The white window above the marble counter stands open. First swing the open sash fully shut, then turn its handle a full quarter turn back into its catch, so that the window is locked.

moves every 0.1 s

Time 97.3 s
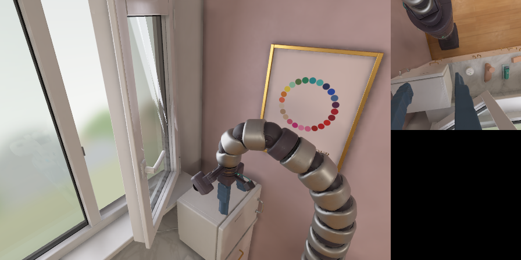C527 R527663399499600499436499423116e579590376

R501499499500500500460
R499497500499501502460
R496494503498503506460
R491489506496506511460
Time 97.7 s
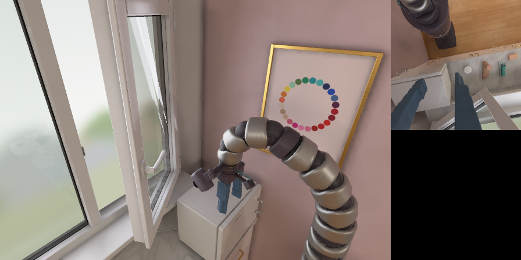C527 R525661400494600497434494425073e581589377

R485485508494508516462
R480481510493510521500
R478478512492512525500
R476474513492513526500
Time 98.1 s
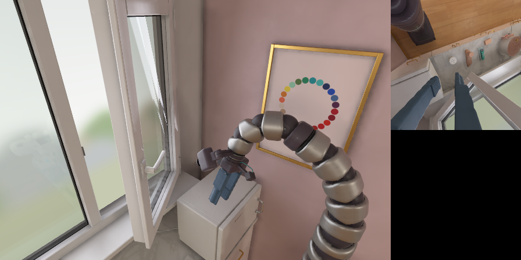C527 R516653405462592489429464439045e594589385

R475474514492513527500
R474473514492514528500
R475472513492514528500
R476472514492514527500
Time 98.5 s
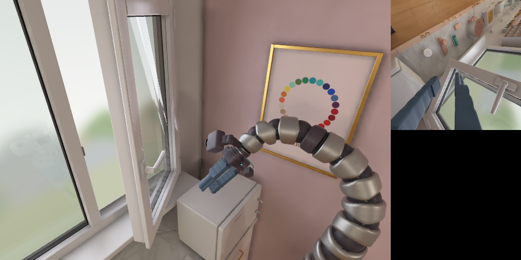C527 R504643412429569488440431460045e610594391

R476472514492514527500
R477471515492514527500
R478471515492514527500
R478471515492514527500
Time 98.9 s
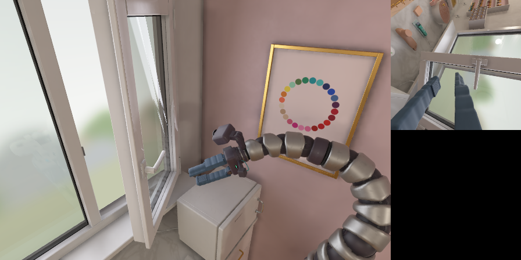C527 R494631419406535497466408481045e621603397

R478471514492514527500
R480473513492513524500
R483475512493512522500
R488481509495510517500
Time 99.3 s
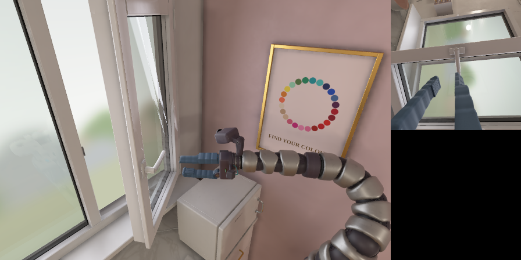C527 R486621425401503512496400497045e623616405

R492486506497507512500
R496491502498504508500
hold
R501497499
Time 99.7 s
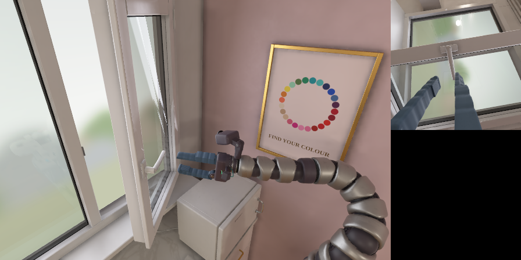C527 R484619427402495517505400499045e620623409

hold
hold
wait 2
R501498498
hold
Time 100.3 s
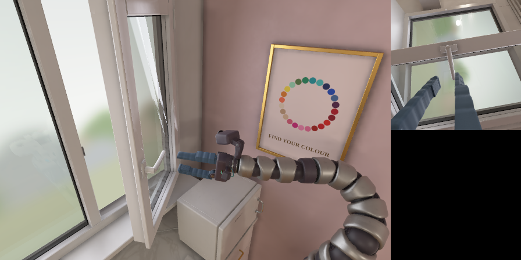C527 R484619427402495517505400499045e620622409

R500498498
hold
hold
R491498501
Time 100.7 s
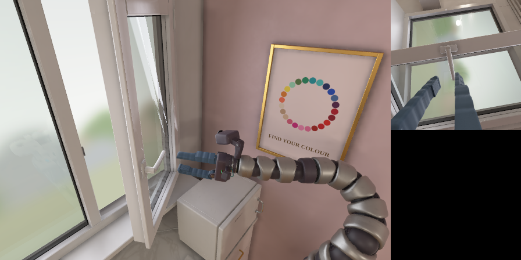C527 R483618427402495517505400499045e620622409

R481496503
R471496506
R467495507
R470497504
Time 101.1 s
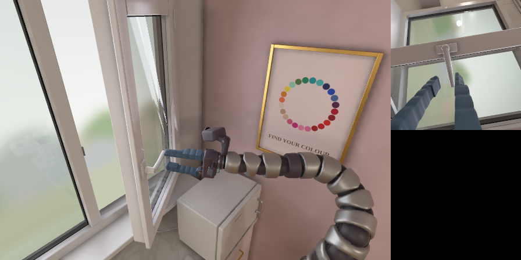C527 R470617429401496516504400499045e609619413

R480497503
R488499501
R492501500
hold
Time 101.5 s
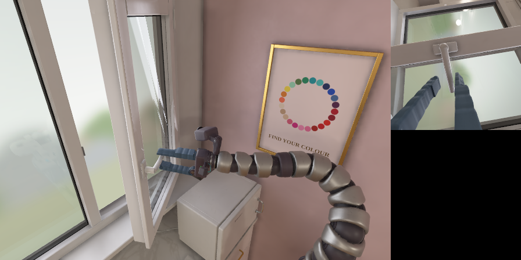C527 R465618431402495517505400499045e602619415

hold
hold
hold
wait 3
R501500499500500500460
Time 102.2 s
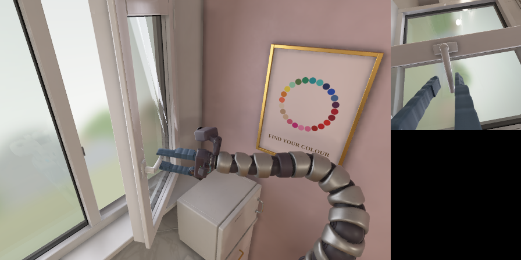C527 R465618431402495517505400499045e602619415

R501502499500500500460
R496502500500501500460
R490500500500503500466
R483498501500506500500
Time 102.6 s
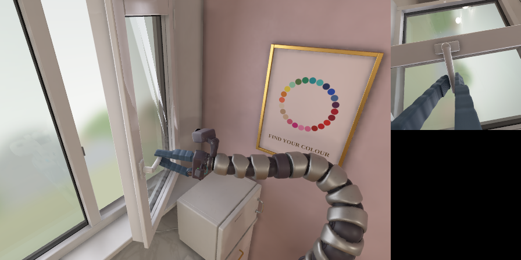C527 R461619431402495520505400500016e599619415

R477497503501507500500e472490489
R472497505501508500500e465490487
R469497507501510500500
R468497509501510500500
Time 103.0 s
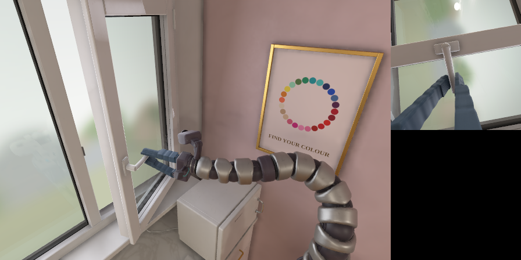C527 R448619434406495534505400499016e583614408

R469497510501510500500
R472496511501510500500
R473496511501510500500
R476496512501510501500e461501480
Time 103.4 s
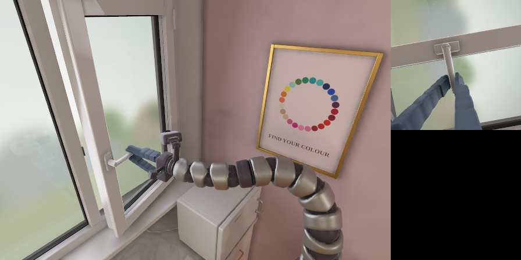C527 R433619439412496548504400499016e562611396

R478496512501509501500
R479496512501508500500
R480496512501508500500
R484496510501507500500
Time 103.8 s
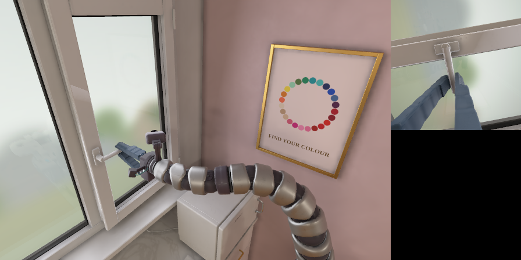C527 R421619446419495559504400498016e545613389

R488496508501506500500
R493496505501504500500
R496496503501503500500
R498496501501502500500
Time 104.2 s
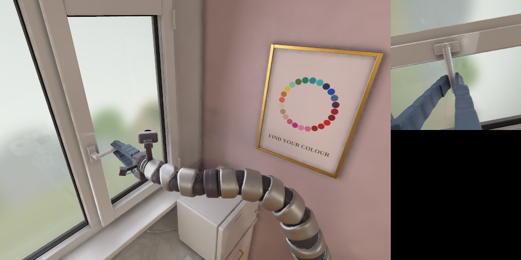C527 R417619449423495563504400498016e537616386

R499496501
R499496500501501500500
R500496500501501500500
R500496500501501500500
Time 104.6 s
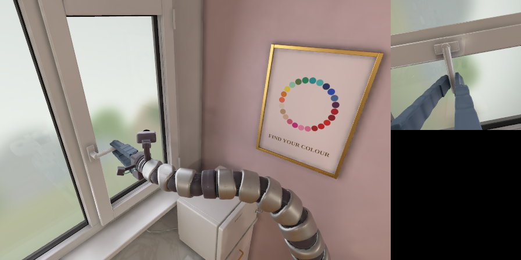C527 R416619449424495564504400497016e535617386

hold
R500496499
hold
R501496499
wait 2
R500496500
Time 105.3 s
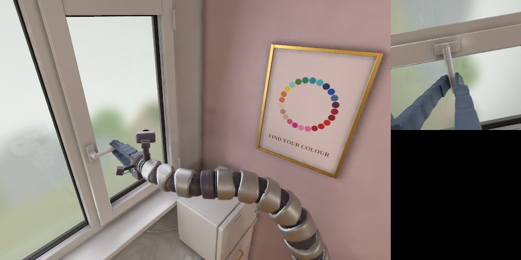C527 R416619450424495565504400497016e534617386

R499496500
R498496501
hold
hold
R498500501498500502500
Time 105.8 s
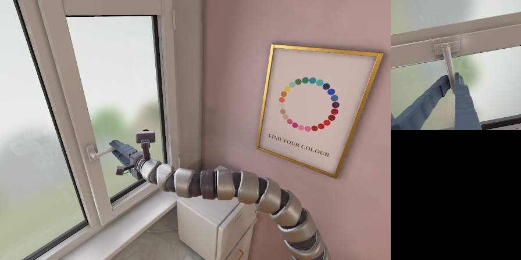C527 R416619450424495565504400497016e533618386

R498505502495500505500
R498511502490500509500
R498518502485500512500
R497522500482500513500
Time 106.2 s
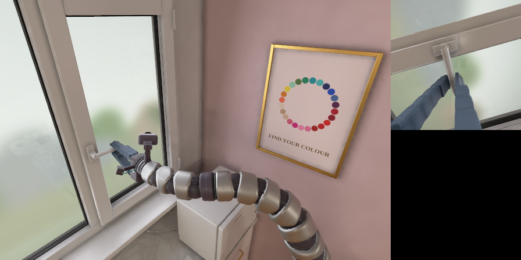C527 R416621450425493566514401506017e532619386

R496523499481499513500
R494523497481499513500
R493523496482498512500
R492523495481498513500
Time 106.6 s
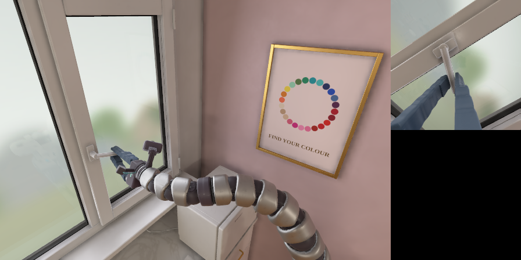C527 R415627449427494568532409526017e530622386

R491523493481498513500
R490521491482498512500
R490520490482497512500
R489519488482497513500
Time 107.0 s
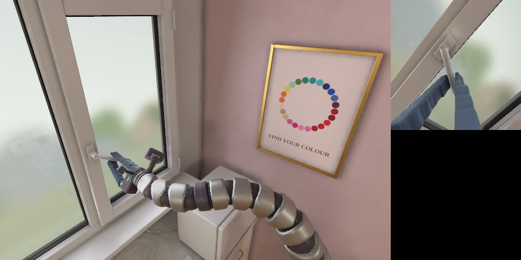C527 R414633448428496569547424545017e528625385

R488519486482497513500
R488517484483497513500
R487516483483497514500
R487514482483497514500
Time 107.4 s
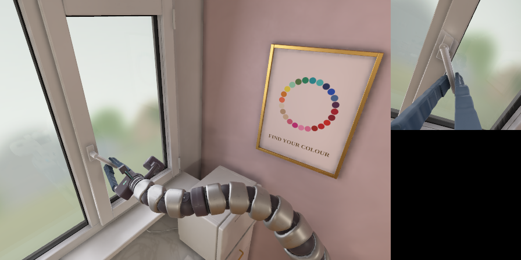C527 R411639444428498570560446560017e525629382

R486513480483497514500
R486511479483497513500
R485510479483497513500
R484508478483497514500
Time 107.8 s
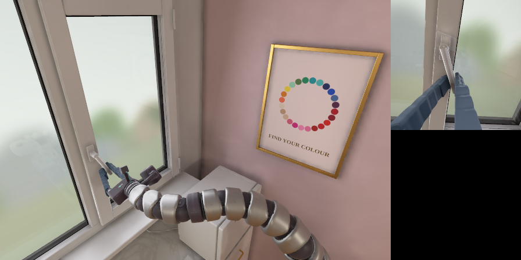C527 R408642440429500570567472569017e522632379

R484506477484497514500
R485504478485497513500
R486502480487497512500
R488501482490497510500
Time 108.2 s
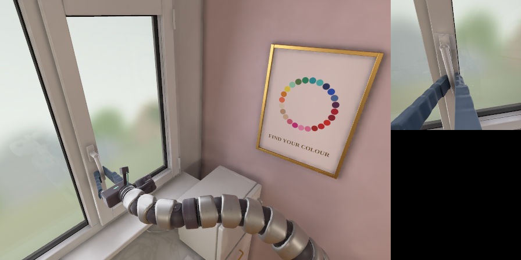C527 R404644436428503570570497572017e518635374

R489500483492497508500
R490499484494497507500
R491499485495497506500
R491499485496498505500
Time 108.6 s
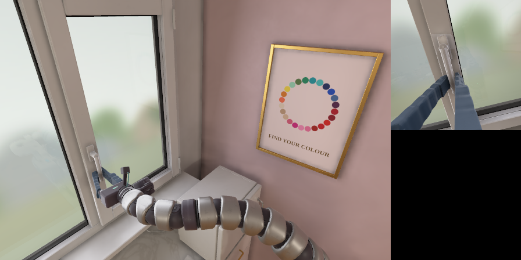C527 R403644435428503569569506572017e518635374

hold
hold
R497498494501498500533
R502497501504498498500
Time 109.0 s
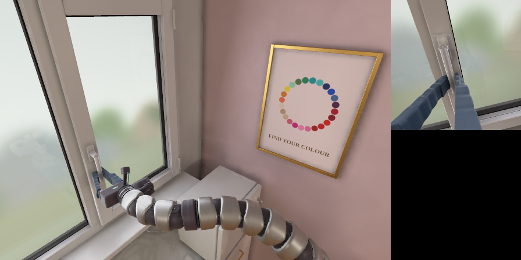C527 R403644435428503569569504572019e519635374

R506497502503498499500
R510497499
R518496493
R524497486e519493504
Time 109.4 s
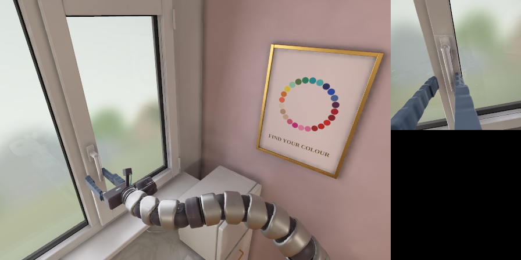C527 R407644433426501568568501574051e524632378

R531496479
R536499473
R535497473
R530498472
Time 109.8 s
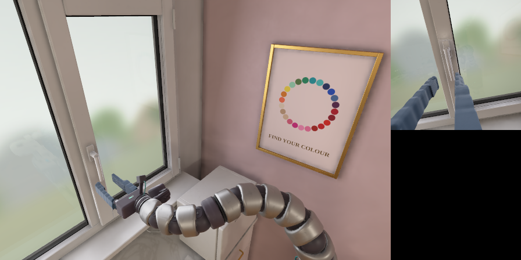C527 R421644422426501567567501574051e536627379

R522497481
R514499488
R508498497
R504498499
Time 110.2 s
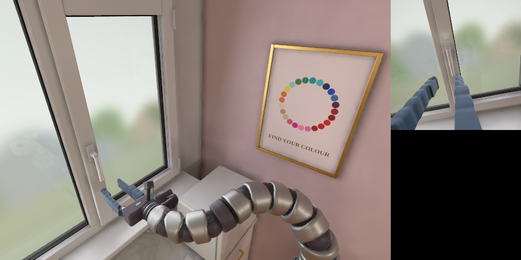C527 R427644416426502567567501574051e540625377

hold
hold
hold
hold
R503497501
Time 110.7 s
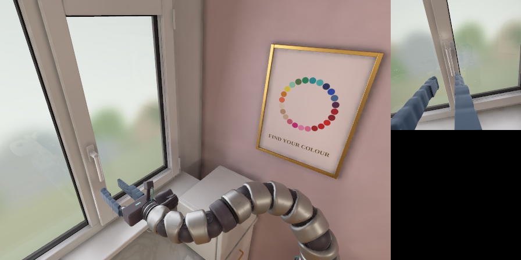C527 R427644416426502568568501574051e540625377

hold
hold
hold
hold
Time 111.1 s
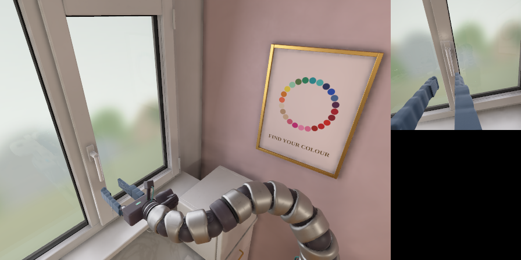C527 R427643416426502568568501574051e540625377

R502498501
hold
hold
hold
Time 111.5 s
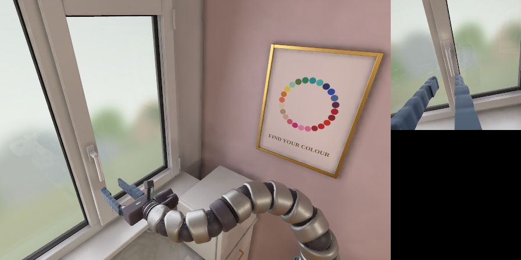C527 R427643416426502568568501574051e540625377

done
